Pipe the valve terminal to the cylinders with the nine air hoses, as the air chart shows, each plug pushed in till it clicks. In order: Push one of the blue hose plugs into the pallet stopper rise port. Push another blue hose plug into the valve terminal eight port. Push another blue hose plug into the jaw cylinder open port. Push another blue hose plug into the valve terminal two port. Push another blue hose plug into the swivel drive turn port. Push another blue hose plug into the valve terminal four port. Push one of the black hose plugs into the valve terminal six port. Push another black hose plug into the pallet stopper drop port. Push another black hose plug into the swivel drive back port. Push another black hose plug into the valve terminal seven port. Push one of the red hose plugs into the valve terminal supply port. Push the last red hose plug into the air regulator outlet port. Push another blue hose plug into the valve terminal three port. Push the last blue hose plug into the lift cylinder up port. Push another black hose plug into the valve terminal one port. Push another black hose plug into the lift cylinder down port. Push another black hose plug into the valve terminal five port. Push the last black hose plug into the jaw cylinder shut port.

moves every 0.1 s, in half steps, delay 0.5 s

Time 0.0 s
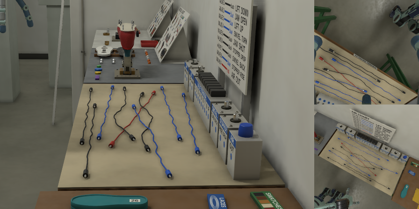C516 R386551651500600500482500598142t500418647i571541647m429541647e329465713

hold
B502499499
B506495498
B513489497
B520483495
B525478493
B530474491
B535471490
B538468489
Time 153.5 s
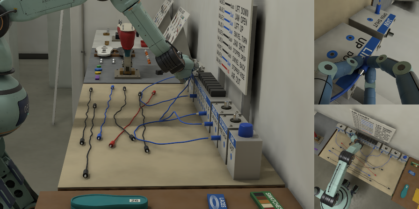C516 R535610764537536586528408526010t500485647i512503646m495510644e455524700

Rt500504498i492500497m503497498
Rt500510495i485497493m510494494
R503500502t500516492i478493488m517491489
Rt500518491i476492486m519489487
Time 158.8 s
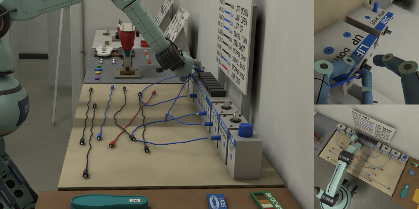C516 R535607763537536586528408526024t500480647i517510647m483510646e453520700

R502494501509526520500
R502494501509526520500
R503496502511526521500
R503496502511526521500
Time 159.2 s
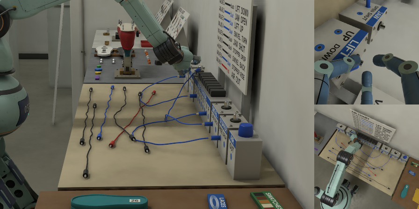C516 R535601763542536584536409521024t500480647i517510647m483510646e451514700

R505498503509526520500
R505496503509526520500
R506498502509528520500
R505500503509526520500
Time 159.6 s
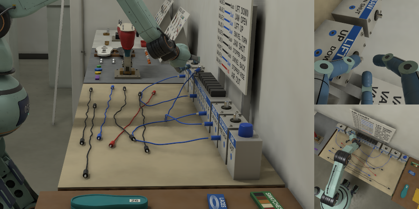C516 R536599763553537576554416504024t500480647i517510647m483510646e448509703

R506500502509526520500
R508502498511526521500
R508506498511526521500
R510510499508526521500
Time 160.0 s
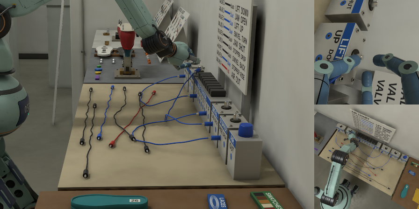C516 R537598763560540569564424488024t500480647i517510647m483510646e446506705

R510510499508526521500
R510510499509526520500
R511510497508524517500
R509510496506520513500
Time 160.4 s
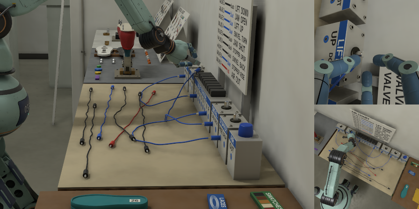C516 R538598763567545560571436469024t500480647i517510647m483510646e444504708

R506506499504512509500
R504504500503508507500
hold
hold
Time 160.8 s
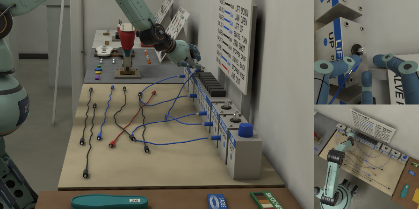C516 R541601763570552550572451451024t500480647i517510647m483510646e443504711

hold
R500500500500498500500
R497500501500494500500
R494502501500492500500
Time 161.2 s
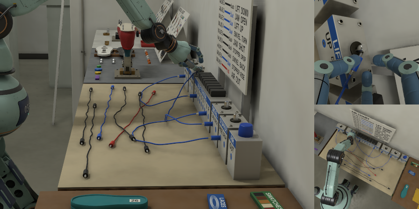C516 R542603762570556544570458441024t500480647i517510647m483510646e443504712

R497506501500492500500
R497510501
R498510499
R498510499
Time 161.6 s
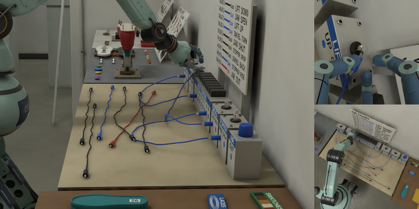C516 R542603762570556545570459442024t500480647i517510647m483510646e443504712

R500508500
R500506500
R500504500
hold
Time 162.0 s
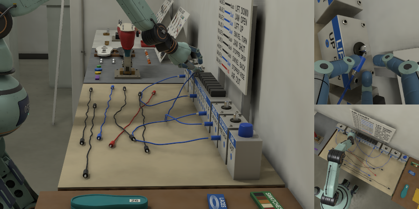C516 R542604762568556548573459445024t500480647i517510647m483510646e444505712

hold
R500502500t500504500i496498500m503497501
R500504500t500504499i496497498m503498499
Rt500506498i492495497m506496497
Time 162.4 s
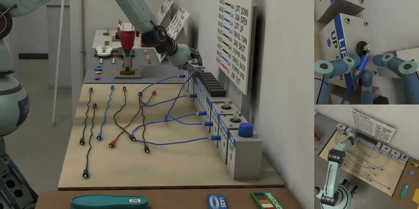C516 R541606762568556548573459445024t500480647i517510647m483510646e444506712

Rt500505498m506496497
Rt500503499i497498499m503498499
Rm501498500
hold
Rm502498499
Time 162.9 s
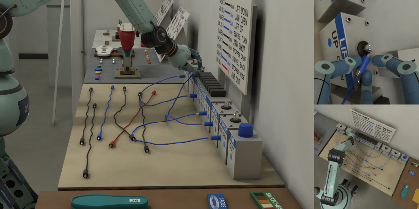C516 R541606762568556548573459445019t500483647i515509647m485509647e444507712

hold
hold
R499494502
R496488502
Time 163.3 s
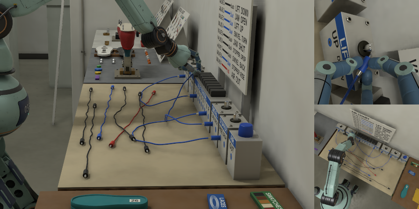C516 R541606762568556548573459445013t500485646i510506644m486509646e444507712

R488484500499496497500
R481484500497492493500
R476490501494484487500
R475496503493476481500
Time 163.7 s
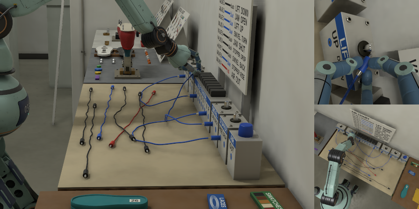C516 R541606762568556548573459445013t500485646i510506644m486509646e444506712

R478500501492474479500
R483500501492474479500
R483502504492472479500
R485502505491472477500
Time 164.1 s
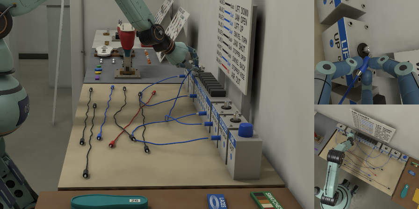C516 R538603763568554550573455449013t500485646i510506644m486509646e443504711

R487502501491472477500
R487502501493472477500
R492502502493472477500
R497502501492472479500
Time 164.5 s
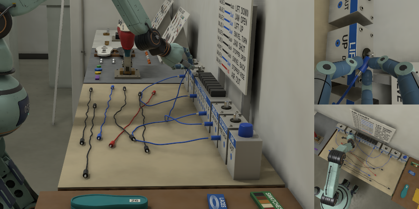C516 R534602763565547560573440467013t500485646i510506644m486509646e443503709

R500502500492472479500
R503502499492472479500
R506504499491472477500
R507508500491472477500
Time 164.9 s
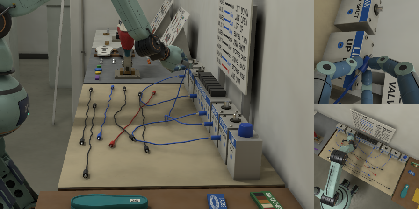C516 R530603764558539571565425488012t500485646i510506644m486509646e446507706

R507512500492474479500
R508514498492474479500
R509514496494476480500
R511512497496480483500
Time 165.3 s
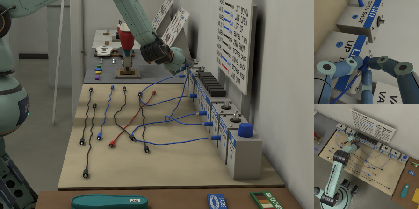C516 R530603765550536579554416504012t500485646i510506644m486508646e448510704

R510510499497486489500m502497499
R509508501497492493500
hold
hold
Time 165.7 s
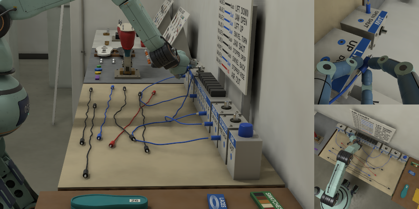C516 R532605765539534586537409520012t500485646i510506644m486508646e452517701

hold
R503502499t500503499
R506504502
R506506502
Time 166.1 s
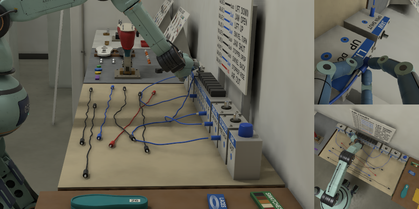C516 R534608764533533588528407525012t500485646i510506644m486508646e454523700

R506506502
R504506500
R504506500
R507504500i499500500
R507504500
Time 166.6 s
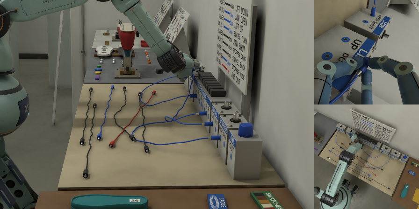C516 R534608765533533588528407525012t500485646i510506644m487508646e455524700

hold
Rt500501500i498497499m501500500
hold
hold
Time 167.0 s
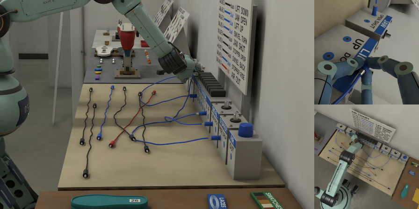C516 R535609765533533588528407525011t500487646i511506645m487507646e455526700

Rt500504498i491492495m507497497
Rt500510495i484489490m514493492
Rt500514492i479486485m518491488
Ri479486485m517491489
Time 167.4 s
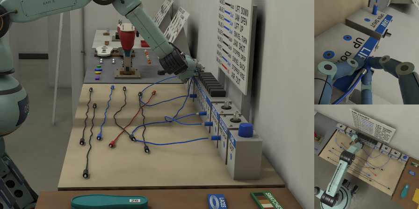C516 R536609765533533588528407524012t500487646i512508645m487507646e455526700

Rm516492490
R502504501t500512494i480486486
R499504502
Ri480486485
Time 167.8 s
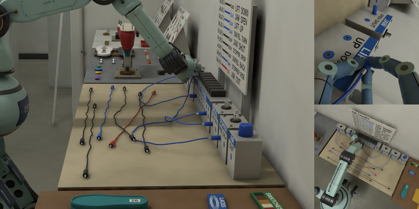C516 R536609765533533588528407524009t500488645i512507645m489507645e455526700

hold
Ri479486485
hold
hold
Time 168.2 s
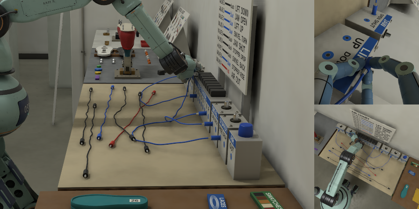C516 R536609765533533588528407524008t500489645i511507645m490507645e455526700

R500502500t501515491i475483480m520490487
R498500499t501516490i474483478m521490486
R497500501t501516490
R497498501t501516491
R494496501t501516491
R491492499
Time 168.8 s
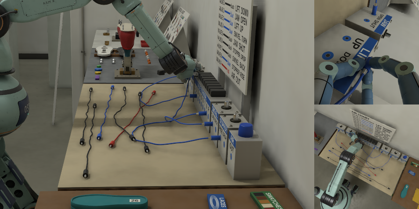C516 R536609765533533588528407524008t500489645i511507645m490507645e455526700

R490492496500502500500
R485492493503506502500
R475488487507512504500
R467482481510518506500
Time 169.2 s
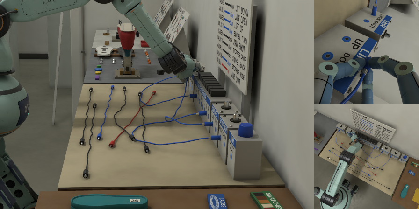C516 R535609765533533588528407524007t500489645i511506644m490507644e455525700

R465486473512522510500t501516491i473484478
R468492468516526512500t501516491m520490487
R476498463516528512500t501516491
R480504461516528512500t501516491i473485477
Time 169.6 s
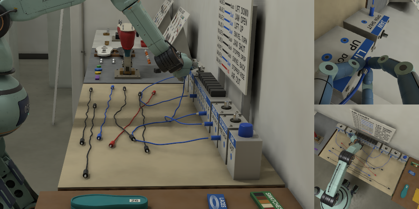C516 R531606763537532587531407521007t500489645i511506644m490507644e453520700

R483506459517528511500t501516491
R488508455517528511500t501516491
R490508451517528511500t501516491
R490510451516528512500t501516491i473485477
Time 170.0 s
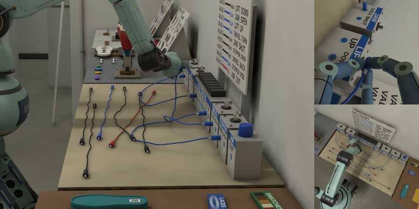C516 R525604757549527583540408506007t500489645i510505644m490507644e451513699

R494512454516530512500t502516491
R495514455517530511500t502516491m520490488
R498516454517528511500t502516491
R502516456516528512500t502516491i472485476
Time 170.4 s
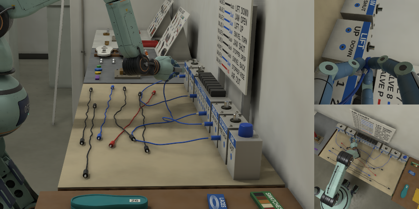C516 R522605747564522573547413485007t500489645i510505644m490507644e450511697

R503514454516530512500t502516491
R503516454514530511500t502516491
R507520452515530510500t502516491
R508524453517530511500t502516491m520490487
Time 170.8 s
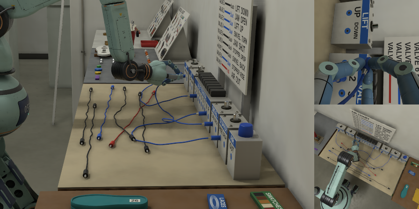C516 R521608735579519559548421461007t500489645i510505644m490507645e450512696

R512528455516530512500t502510495i478488483m513493493
R513532456516530512500t502511494i476487481m514493492
R512532465516528512500t500517490i479488486m521487485
R514532474517528511500t500519488i477487483m524486482
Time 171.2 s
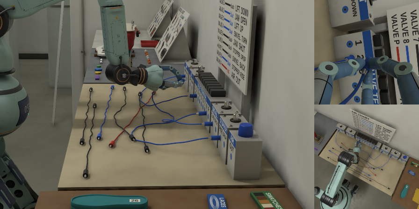C516 R522611726587521545545430445007t500489645i510505644m490507645e451513696

R517530485514526509500
R520526494509520508500t500517491i479488486m521487485
R522516499506514506500t500519489i477487483m523486482
R517508503505508503500
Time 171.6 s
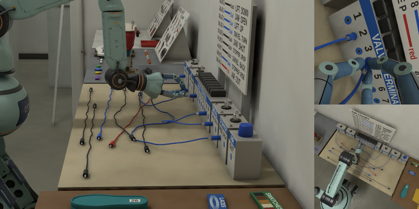C516 R525619714593525525535444425007t500488645i509505644m489507645e453517696

hold
hold
hold
R503500499
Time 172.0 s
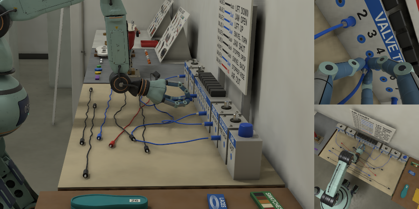C516 R530624712595529513526452416007t500489645i509505644m490507645e454521700

R504502498500502500500
R506502499
R507502500
R507504500498502499500
R506504499
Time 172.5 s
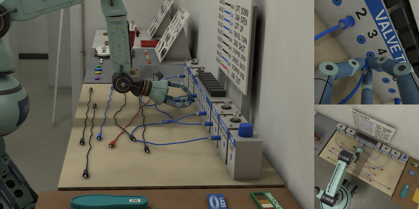C516 R531625712595529512525453415007t500489645i509505644m490507645e454522701

R506502502500500500500
R507500500
R507500500
R507500500
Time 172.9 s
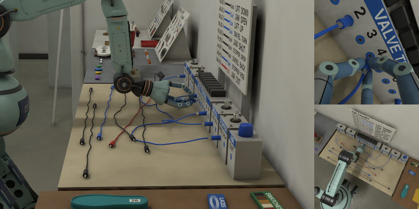C516 R532625712595529511524453415007t500489645i509505644m490507645e454523701

R507500500
R507502500
R508502498
hold
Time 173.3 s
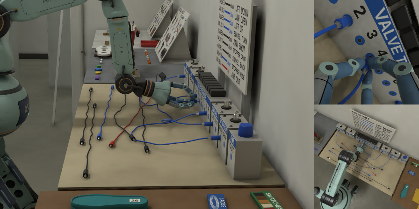C516 R533625712595529511524453415007t500489645i509505644m490507645e454523701

hold
R509500501
R511498502
R512498503
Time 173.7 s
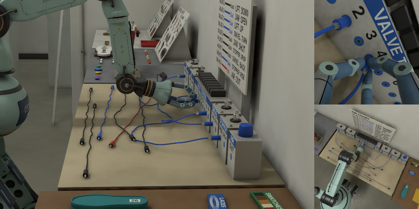C516 R534625712595529511524453415007t500489645i509505644m490507645e454523701

R515500502
R518500502
R518500502
hold
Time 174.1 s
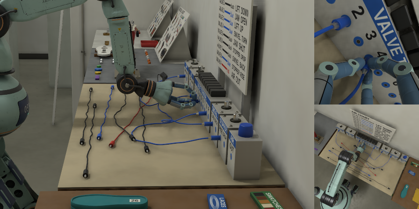C516 R535625712595529511524453415006t500489645i509505644m490507645e454523701

hold
R509500501
R504500500
R503500499
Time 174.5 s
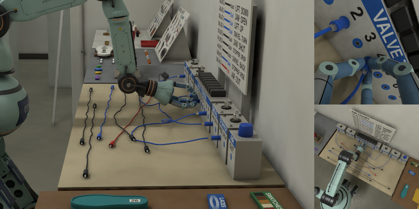C516 R536625712595529511524453415006t500489645i509505644m490506644e454523701

R500498500
R497498501
R494498501
hold
R496500500
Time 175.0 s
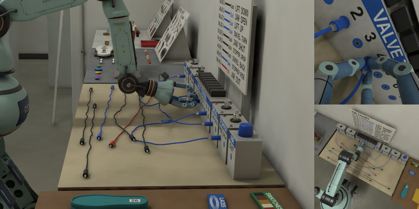C516 R536625712595529511524453415006t500489645i509505644m490507645e454523701

hold
hold
hold
R498500499t500517490i479488485m521487485
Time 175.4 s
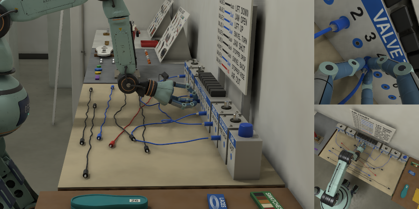C516 R536625712595529511524453415007t500489645i509505644m490507645e454523701

R501500498t500507496i490495494m510493494
R492500497t500496500i503502500m497500500
R482496498t500492501i508505502m493503502
R462484500499498502500t500492501i508506502m492504502
R450466504499492502500t500493501i507505502m493503502
R458446511496480502500t500498501i503502501m497501501
R469432516495470504500
R476438520494466506500i499499500m501500500
